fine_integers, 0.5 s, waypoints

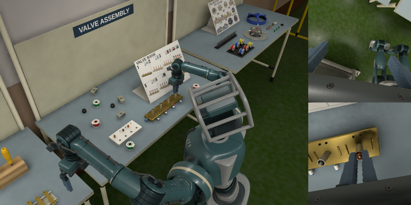R 447 -517 897, 0 0 -100, -23 -97 0, 10. L 395 427 1188, 0 0 -100, 0 -100 0, 110. Base. Camera -115 796 2039, 36 -66 -66, -88 -48 0
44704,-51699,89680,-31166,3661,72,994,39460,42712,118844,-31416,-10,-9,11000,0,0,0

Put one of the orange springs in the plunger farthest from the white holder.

44706,-51699,89467,-31166,3659,67,2494,39476,42692,118864,-31415,-10,-9,11000,-3,-10,-1
